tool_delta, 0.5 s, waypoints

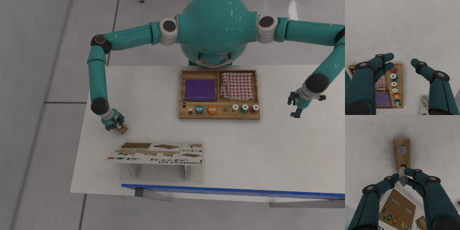R -390 1130 393, 0 100 0, 68 0 73, 8, tips 0 -14 145, 12 12 147, -12 11 147. L 446 1042 413, 0 100 0, -13 0 -99, 36, tips 0 27 146, 12 -26 147, -12 -27 146. Base. Camera 1216, -9 93 36, 100 9 0

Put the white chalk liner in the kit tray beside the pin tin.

R477528473500500500492t500508497i500493498m500494498 L500500500500500500501t500500500i500499500m500500500
